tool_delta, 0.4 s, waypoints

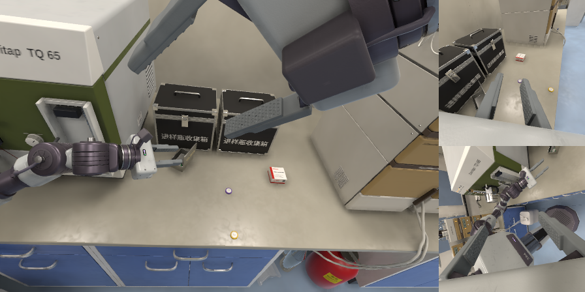R -7 106 173, -65 70 29, 75 64 13, 104. L -64 466 425, 79 37 48, 36 35 -87, 34. Camera 767, 9 69 71, 99 -12 0

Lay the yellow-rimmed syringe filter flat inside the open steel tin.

R499501499500500500500 L494590641495462515500
